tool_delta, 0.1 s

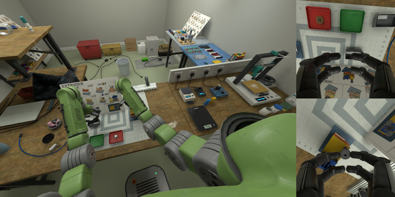R -130 670 471, 8 99 10, -80 0 61, 19, tips 18 -18 130, 18 17 131, -18 8 128, -18 -9 128. L -387 636 337, 3 100 1, -96 4 -27, 22, tips 18 19 131, 18 -19 131, -18 -19 131, -18 19 131. Base. Camera 779, 0 78 63, 100 0 0

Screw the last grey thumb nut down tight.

R502491500508500561485t500504498i499493497m500501500r500499500 L500500500500500500499i500500500m500500500r500500500 B500500500
